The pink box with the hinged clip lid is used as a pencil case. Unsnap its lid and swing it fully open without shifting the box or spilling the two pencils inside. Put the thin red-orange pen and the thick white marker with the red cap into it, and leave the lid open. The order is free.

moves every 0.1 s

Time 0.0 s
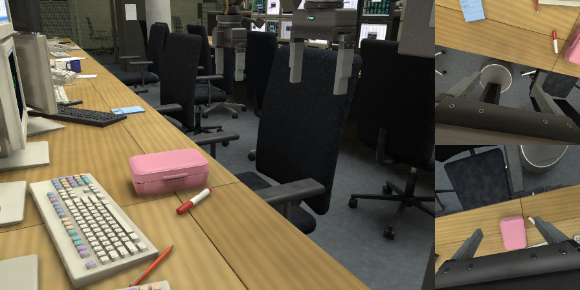C520 R508545502500600500543500410110e540438541 L545534411500600500457500590110e587429374

hold
hold
R499499502
R498498506500500501500
R497497510500500502500
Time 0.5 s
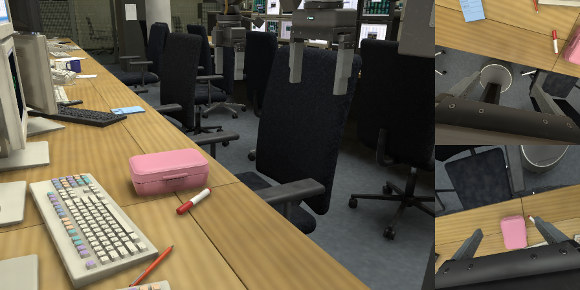C520 R508544504499600500544500410110e540438542 L545534411500600500457500590110e587430374

R496495514500500503500
R495494518500500504500e512498514
R494494522500500505500e514498516
R494495525499500505500e516500519
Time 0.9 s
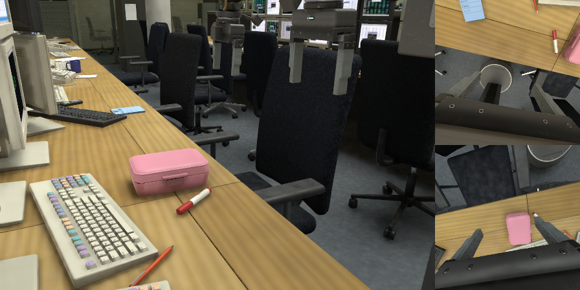C520 R506542510495600500544502410110e545438548 L545534411500600500457500590110e587430374

R495495528499499505500e518502521
R496497530499499505500
R497498530500499505500
R498501530500498505500
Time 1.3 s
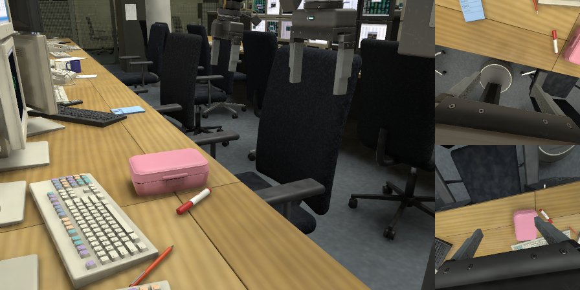C520 R504541521488599498544503410110e552440557 L545534411500600500457500590110e587430374

R499503529499497505500
R501507527498497505500
R502511524498496505500
R503515520499495505500
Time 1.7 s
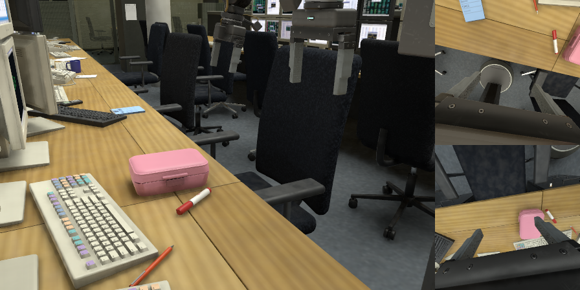C520 R504544532481598494548504413110e561448568 L545534411500600500457500590110e587430374

R503519514499493504500e516527520
R503522507498492504500e514534519
R502525500498490503500e509539516
R501526494498488503500e506538512
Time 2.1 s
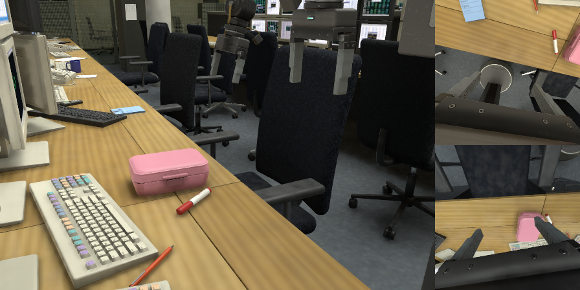C520 R505552536477597489558505418110e567460576 L545534411500600500457500590110e587430374

R499527487498486503500e500539507
R497526480498485504500e498539504
R495524473499484504500e491537499
R494523468500482505500e487535495
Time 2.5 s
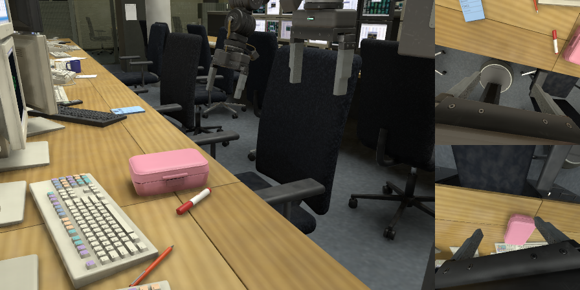C520 R503564527475595481575506434110e566475577 L545534411500600500457500590110e587430374

R491520464501481505500e484532492
R490517462502480506500e481529488 Le500499500
R488512459502479506500e478524485
R486508457503477507500e475519482
